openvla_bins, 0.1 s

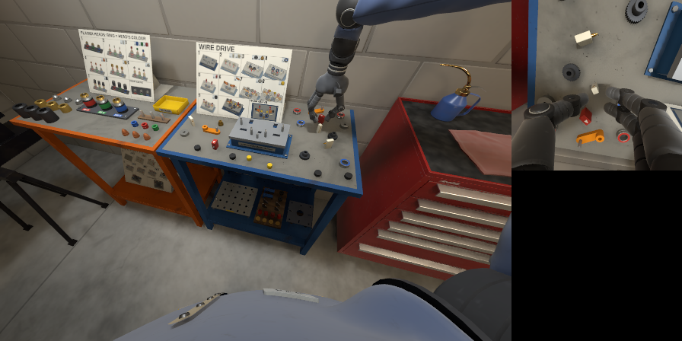R 276 -226 774, 0 64 77, -100 -8 6, 27, tips 0 -25 176, 15 24 178, -15 24 178. Base. Camera 536, 0 -63 -77

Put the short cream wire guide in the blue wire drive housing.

128 130 129 128 128 128 46 128 128 128 128 128 128 128 128 128 128 128 128
